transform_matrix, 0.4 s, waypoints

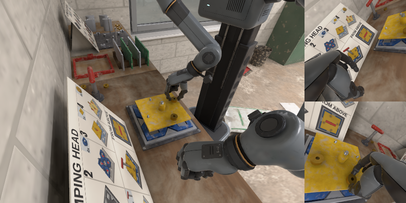R 462 59 863, 0 1 -100, 62 -78 -1, 9, tips 17 29 123, 25 65 124, 6 45 63, -14 43 56. L 688 326 916, 0 0 -100, -57 82 0, 24, tips 17 -19 124, 26 -74 125, 6 -44 75, -13 -41 66. Camera 907 402 1324, -51 -55 -66, -75 66 2
right matrix: 0.781 0.624 -0.005 0.462 0.624 -0.781 0.006 0.059 0.000 -0.008 -1.000 0.863; gripper: 0.009; thumb: 0.017 0.029 0.123; index: 0.025 0.065 0.124; middle: 0.006 0.045 0.063; ring: -0.014 0.043 0.056
left matrix: -0.821 -0.572 0.000 0.688 -0.572 0.821 0.001 0.326 0.000 0.001 -1.000 0.916; gripper: 0.024; thumb: 0.017 -0.019 0.124; index: 0.026 -0.074 0.125; middle: 0.006 -0.044 0.075; ring: -0.013 -0.041 0.066

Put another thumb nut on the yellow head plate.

right matrix: 0.805 0.593 0.001 0.461 0.593 -0.805 0.006 0.060 0.004 -0.005 -1.000 0.863; gripper: 0.000; thumb: 0.022 0.045 0.119; index: 0.024 0.050 0.119; ring: -0.013 0.043 0.056
left matrix: -0.821 -0.571 -0.002 0.687 -0.571 0.821 0.001 0.327 0.001 0.002 -1.000 0.915
